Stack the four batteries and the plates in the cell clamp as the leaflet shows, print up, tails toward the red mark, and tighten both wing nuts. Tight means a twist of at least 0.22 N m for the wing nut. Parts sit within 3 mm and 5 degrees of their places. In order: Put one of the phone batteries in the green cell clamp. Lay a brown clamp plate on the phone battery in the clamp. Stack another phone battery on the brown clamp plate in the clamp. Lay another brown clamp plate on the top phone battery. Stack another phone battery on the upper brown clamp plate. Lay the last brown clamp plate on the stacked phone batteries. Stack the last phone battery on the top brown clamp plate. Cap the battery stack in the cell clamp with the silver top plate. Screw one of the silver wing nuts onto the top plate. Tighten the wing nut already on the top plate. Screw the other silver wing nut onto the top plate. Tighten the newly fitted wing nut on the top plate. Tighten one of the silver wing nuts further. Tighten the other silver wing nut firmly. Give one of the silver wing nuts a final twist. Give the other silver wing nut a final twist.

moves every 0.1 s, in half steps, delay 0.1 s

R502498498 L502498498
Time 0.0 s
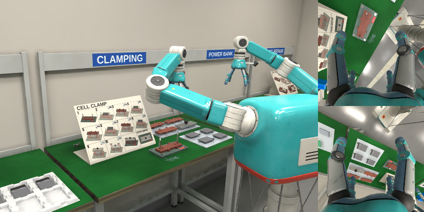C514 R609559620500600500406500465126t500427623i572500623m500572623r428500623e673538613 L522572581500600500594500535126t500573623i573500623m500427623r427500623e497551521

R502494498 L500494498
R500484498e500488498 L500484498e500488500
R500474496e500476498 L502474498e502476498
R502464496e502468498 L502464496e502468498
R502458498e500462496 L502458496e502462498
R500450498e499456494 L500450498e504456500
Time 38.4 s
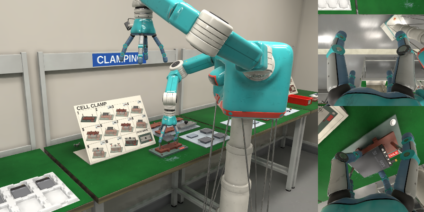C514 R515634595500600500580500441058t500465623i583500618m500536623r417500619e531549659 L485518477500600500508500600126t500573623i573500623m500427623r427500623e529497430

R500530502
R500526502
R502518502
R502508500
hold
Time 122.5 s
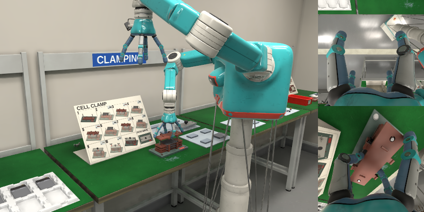C514 R515629596501600501547500412048t500470623i586500616m500532623r414500616e525536655 L485518477500600500508500600126t500573623i573500623m500427623r427500623e529497431

R502504500
hold
hold
hold
hold
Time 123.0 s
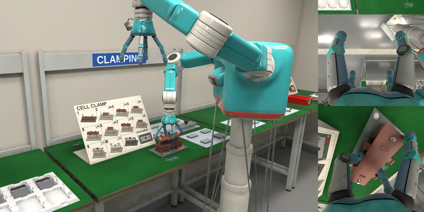C514 R515631596501600501547500412048t500470623i586500616m500532623r414500616e525537655 L485518477500600500508500600126t500573623i573500623m500427623r427500623e529497431

hold
R502498500
R502502500
R502504500
R502504500
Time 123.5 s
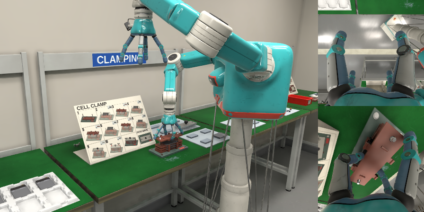C514 R515631596501600501547500412048t500470623i586500616m500532623r414500616e525538655 L485518477500600500508500600126t500573623i573500623m500427623r427500623e529497431

R502506500
R502506500
R502504500
R502502502
R502504502
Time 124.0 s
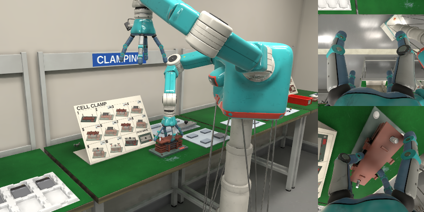C514 R515634596501600501547500412048t500470623i586500616m500531623r414500616e525539654 L485518477500600500508500600126t500573623i573500623m500427623r427500623e529497431

R500504500
R502502500
hold
hold
hold
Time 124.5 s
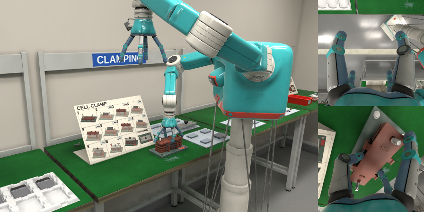C514 R515635596501600501547500412048t500470623i586500616m500532624r414500616e525541654 L485518477500600500508500600126t500573623i573500623m500427623r427500623e529497431

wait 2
R502498500t500502499m500496499r501500500
Rt500499500i501500500m500499500r500500501
R502496500t500499500i501500500m500502500r500500501
Rt500498500i499500500m500503500r501500500
Rt500497500m500504500
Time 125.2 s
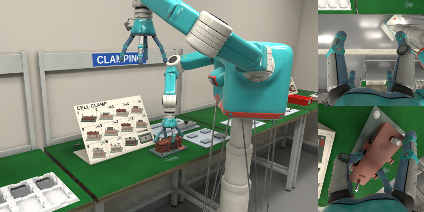C514 R515636596501600501547500412050t500469623i587500616m500532624r413500616e525541654 L485518477500600500508500600126t500573623i573500623m500427623r427500623e529497431

Rt500492500i502500498m500508500r498500498
Rt500488500i507500495m500511500r492500494
Ri508500494r491500493
Ri507500495r491500493
Ri505500496r494500495
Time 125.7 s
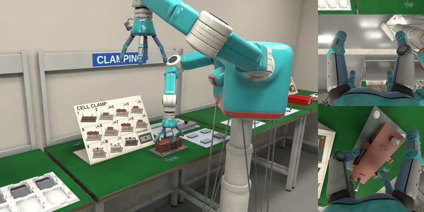C514 R515635596501600501547500412072t500457623i590500613m500543624r413500616e525541654 L485518477500600500508500600126t500573623i573500623m500427623r427500623e529497431

hold
Ri502500499
R500492500
R502482500
R502474500
R502468500i501500499e494474501
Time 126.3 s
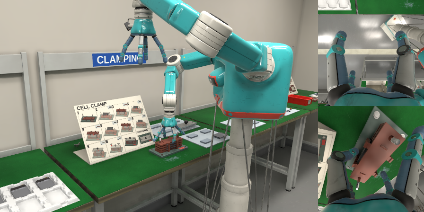C514 R515634596501600501547500412076t500456623i595500609m500545624r410500614e525540654 L485518477500600500508500600126t500573623i573500623m500427623r427500623e529497431

R500464500i502500498
R502464500
R502468502
R500474500
R500482498
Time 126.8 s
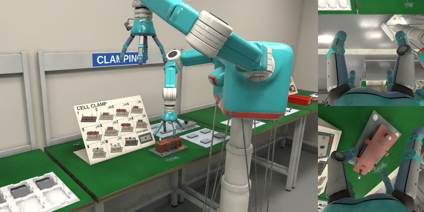C514 R515626596501600501547500412076t500456623i595500610m500545624r410500614e524533656 L485518477500600500508500600126t500573623i573500623m500427623r427500623e529497430

R502490498
R502494500
hold
hold
hold
R521494510
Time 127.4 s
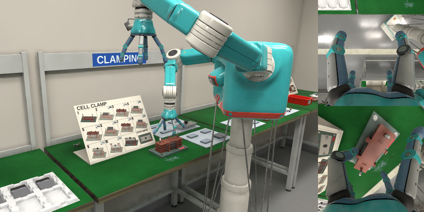C514 R515624596501600501547500412076t500456623i595500610m500545624r410500614e524532656 L485518477500600500508500600126t500573623i573500623m500427623r427500623e529497430

R543492524
R563492540
R578490548
R586492553
R588494555
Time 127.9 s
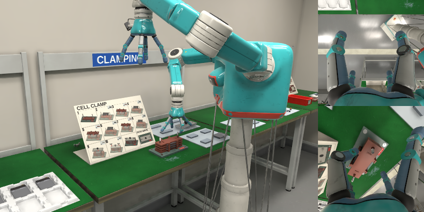C514 R527622604501600501547500412076t500456623i595500610m500545624r410500614e529531665 L485518477500600500508500600126t500573623i573500623m500427623r427500623e529497430

R588498551
R588500549
R588502549
R584504547
R560504536e535504526
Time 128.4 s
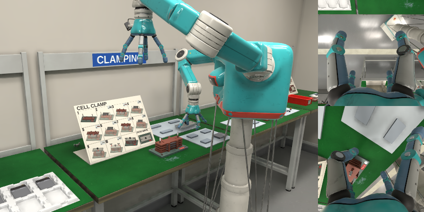C514 R551623618501600501547500412076t500456623i595500610m500545624r410500614e542533680 L485518477500600500508500600126t500573623i573500623m500427623r427500623e529497430

R534502518
R520502496498500500500e461482470
R522504496e403448418
R518498516502500498500e397428398
R512496523504500498500e433448423
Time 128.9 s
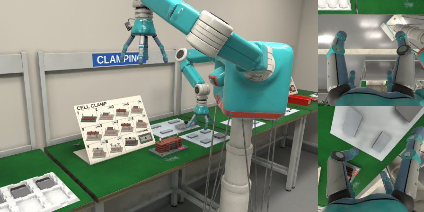C514 R562625622501600499547499412076t500456623i595500610m500545624r410500614e537529675 L485518477500600500508500600126t500573623i573500623m500427623r427500623e529497430

R512498515e467480453
R509500507
R504498502
hold
hold
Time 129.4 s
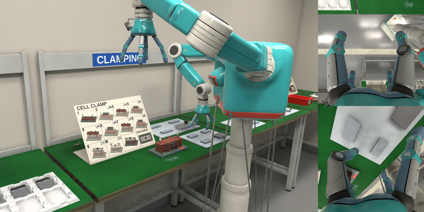C514 R564625625502600501547500411076t500456623i595500610m500545624r410500614e528522664 L485518477500600500508500600126t500573623i573500623m500427623r427500623e529497430

hold
R511510511t500499500
R520522522e523530530
R532534533e544544552
R541538542e559548564
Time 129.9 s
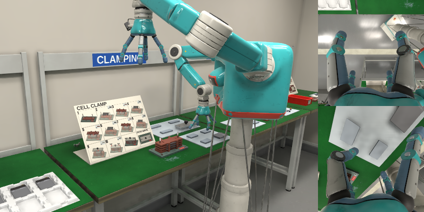C514 R566627627502600501547500412076t500455623i595500610m500545624r410500614e530525667 L485518477500600500508500600126t500573623i573500623m500427623r427500623e529497430

R549534545e567542565
R555526544e573532563
R558518538e583528562
R564516533500502502500e593528560
R572512531e600522556
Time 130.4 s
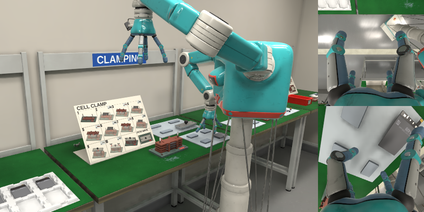C514 R580637639502600501547500412077t500455623i595500610m500545624r410500614e549536685 L485518477500600500508500600126t500573623i573500623m500427623r427500623e529497430

R569506529498502502500e599510546
R559502522e584504533
R544500513e563504521
R523498506500500502500
R508496501
